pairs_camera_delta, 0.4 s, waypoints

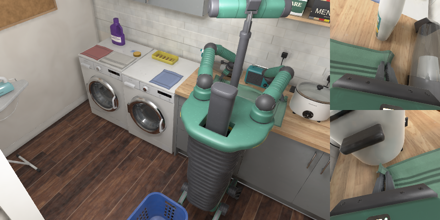R 937 -87 2037, 61 74 28, -54 64 -54, 6. L 488 -280 2252, -29 45 84, 54 -65 54, 7. Base. Camera 2205, 1 -75 -66

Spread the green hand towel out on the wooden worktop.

R: position x=+5 y=-4 z=+6 rotation rx=+0.2 ry=+0.3 rz=-0.3 grip=+20 | L: position x=+2 y=-3 z=+2 rotation rx=-0.1 ry=+0.0 rz=+0.0 grip=+19 | base forward=+0 left=+0 turn_left=+0.0
